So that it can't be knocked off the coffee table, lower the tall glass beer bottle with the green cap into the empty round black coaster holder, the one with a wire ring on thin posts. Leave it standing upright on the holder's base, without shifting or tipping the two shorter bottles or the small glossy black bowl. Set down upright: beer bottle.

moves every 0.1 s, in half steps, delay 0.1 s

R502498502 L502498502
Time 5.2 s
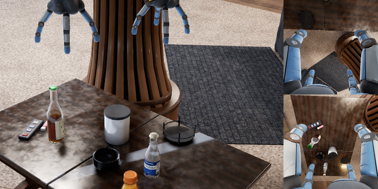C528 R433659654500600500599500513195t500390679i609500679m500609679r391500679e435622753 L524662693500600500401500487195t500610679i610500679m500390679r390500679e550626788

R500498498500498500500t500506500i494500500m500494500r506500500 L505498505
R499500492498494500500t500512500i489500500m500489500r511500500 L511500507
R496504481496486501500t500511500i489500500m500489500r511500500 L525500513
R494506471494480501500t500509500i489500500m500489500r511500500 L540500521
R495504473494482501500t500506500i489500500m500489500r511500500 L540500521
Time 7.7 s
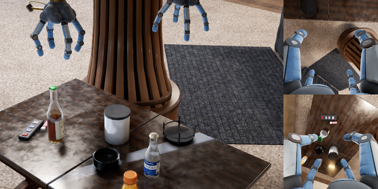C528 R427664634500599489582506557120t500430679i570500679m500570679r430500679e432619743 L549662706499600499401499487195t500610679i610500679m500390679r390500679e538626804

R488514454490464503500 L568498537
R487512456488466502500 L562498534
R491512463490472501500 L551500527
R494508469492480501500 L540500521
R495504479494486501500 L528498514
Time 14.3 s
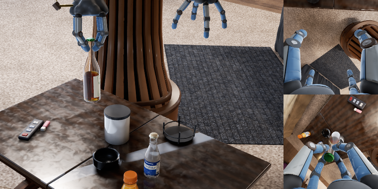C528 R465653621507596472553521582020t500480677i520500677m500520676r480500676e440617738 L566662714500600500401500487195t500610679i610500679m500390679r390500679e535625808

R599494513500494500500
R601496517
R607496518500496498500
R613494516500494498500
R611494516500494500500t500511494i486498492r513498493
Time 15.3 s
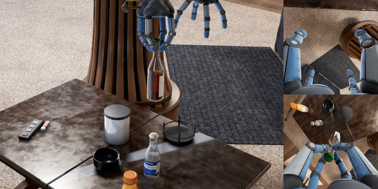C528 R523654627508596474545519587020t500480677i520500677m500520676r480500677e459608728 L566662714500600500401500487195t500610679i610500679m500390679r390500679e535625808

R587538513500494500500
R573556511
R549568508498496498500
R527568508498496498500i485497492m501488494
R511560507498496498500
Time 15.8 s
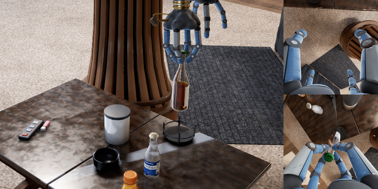C528 R543669630509597476541519589020t500480677i520500677m500520676r480500676e469604726 L567662714500600500401500487195t500610679i610500679m500390679r390500679e535625808

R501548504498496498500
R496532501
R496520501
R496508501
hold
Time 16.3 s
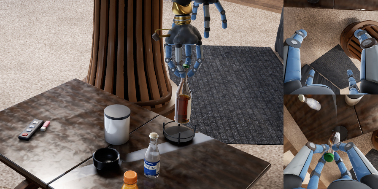C528 R544680630510596476539519590020t500480677i520499677m500520677r480500677e469604726 L567662715500600500401500487195t500610679i610500679m500390679r390500679e535625808

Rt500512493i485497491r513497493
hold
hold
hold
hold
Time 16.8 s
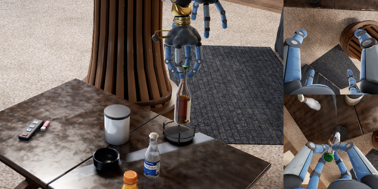C528 R544680630510596475539519590020t500480677i520499677m500519677r480499677e469604727 L567662715500600500401500487195t500610679i610500679m500390679r390500679e535625808

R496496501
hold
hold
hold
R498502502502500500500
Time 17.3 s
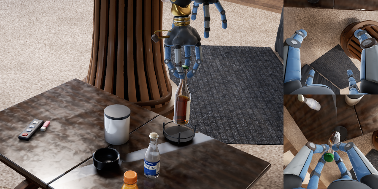C528 R544680630510596475539519590020t500480677i520499677m500519677r480499677e469604727 L567662714500600500401500487195t500610679i610500679m500390679r390500679e535625808

R498510504504500501500
R498524504506500503500
R498536504506500503500
R500538502506500501500
R499536504504500501500t500513492m501489494r513496493
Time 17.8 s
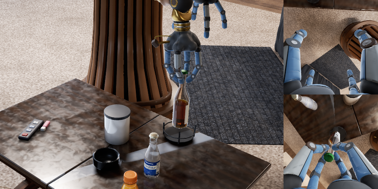C528 R543688631508598480539515591020t500480677i520499677m500520677r480499677e472600723 L567662714500600500401500487195t500610679i610500679m500390679r390500679e535625808

R499530504
R498526504500500500500
R498518502
R498510500
R498506502 L498498502
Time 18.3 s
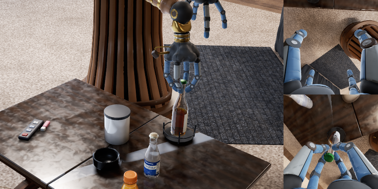C528 R544696631508598482539514591020t500480677i520499677m500520677r480499677e474597721 L567662715500600500401500487195t500610679i610500679m500390679r390500679e535625808

R498504504
hold
R498500504
hold
Rt500512493r512496493
R498502502t500509495i489497494m501492496r509497495
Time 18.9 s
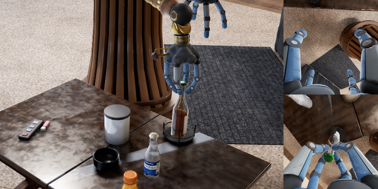C528 R544697631508598482539514591019t500480677i520499677m500519677r480499677e475597721 L566662715500600500401500487195t500610679i610500679m500390679r390500679e535625808

Rt500503499i496499498m500497499r503499499
Rt500499500i501500500m500501500r499500500
R496500503i501500500m500502500r499500500
R496500503t500499500i502500500m500502500r498500500
R498498502t500498500i502500500m500503500r498500500
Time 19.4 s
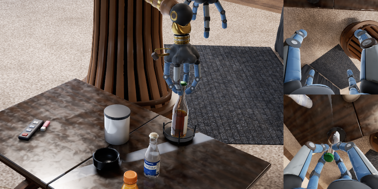C528 R543697631508598482539514591023t500478677i521499677m500521677r478499677e474597721 L566662715500600500401500487195t500610679i610500679m500390679r390500679e535625808

R500494502t500494500i507500500m500507500r494500500
R499486504t500485500i513501501m500513501r487501501
R498480504t500481501i518501502m500518502r482501502
R498468502t500477501i521501502m500521502r479501502
R498454500t500480501i521500501m500521501r479500501
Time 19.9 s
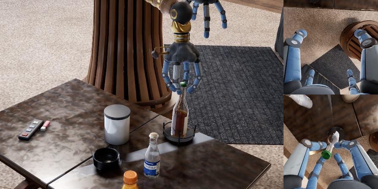C528 R543694631508598482539514591055t500461678i536500678m500536678r464500678e473599722 L567662715500600500401500487195t500610679i610500679m500390679r390500679e535625808

R498438500t500483500i520500500m500521500r480500500
R496426501t500484500i520500500m500520500r480500500
R489412511t500485500i519500500m500519500r481500500
R479406524i513500500r487500500
R468420544
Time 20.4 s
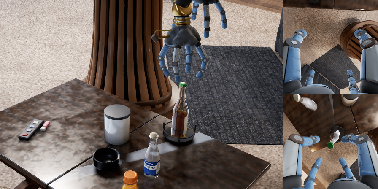C528 R542675632508598481539514591112t500434679i565500679m500565679r435500679e467604726 L567662714500600500401500487195t500610679i610500679m500390679r390500679e535625808

R460440557
R460458557
R466468548
R475480535
R483490522
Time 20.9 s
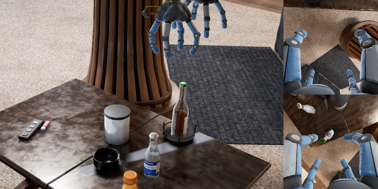C528 R533661646509598481539514591119t500431679i569500679m500570679r430500679e459613737 L566662715500600500401500487195t500610679i610500679m500390679r390500679e535625808

R491496511
hold
hold
R500498502
hold
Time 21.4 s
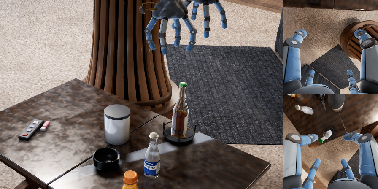C528 R531660647508598482539514591119t500431679i569500679m500570679r430500679e459613738 L566662714500600500401500487195t500610679i610500679m500390679r390500679e535625808

hold
hold
hold
hold
hold
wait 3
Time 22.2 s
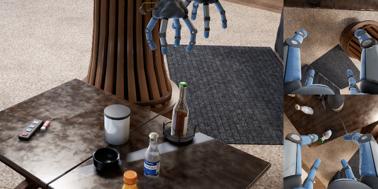C528 R531660648508598482539514591119t500431679i569500679m500570679r430500679e459613738 L566662715500600500401500487195t500610679i610500679m500390679r390500679e535625808

hold
hold
hold
hold
hold
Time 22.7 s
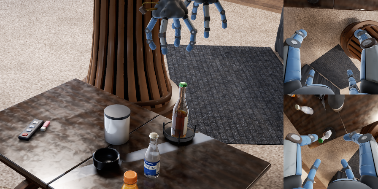C528 R531660648508598482539514591119t500431679i569500679m500570679r430500679e459613738 L566662715500600500401500487195t500610679i610500679m500390679r390500679e535625808

done
